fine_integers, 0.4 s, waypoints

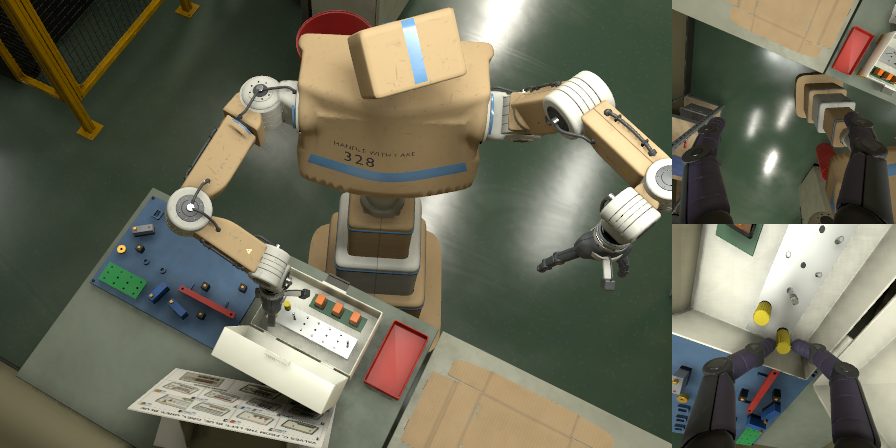R 367 -258 92, 4 -8 -100, 100 3 4, 17, tips 0 -17 145, 0 16 146. L 378 374 517, 0 0 -100, 0 -100 0, 126, tips 0 75 146, 0 -74 147. Base. Camera 882 -37 1718, -43 -5 -90, -8 100 -1
36687,-25802,9228,21260,21883,-443,1658,0,-1723,14537,0,1595,14589,37820,37391,51678,31409,-3,-38,12610,0,7454,14603,0,-7407,14654,0,0,0

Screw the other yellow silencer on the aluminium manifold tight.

36639,-25788,9681,18009,25149,-116,2493,0,-2121,14638,0,2019,14604,37796,37369,51706,31405,1,-12,12610,0,7454,14603,0,-7407,14654,3,-1,-1
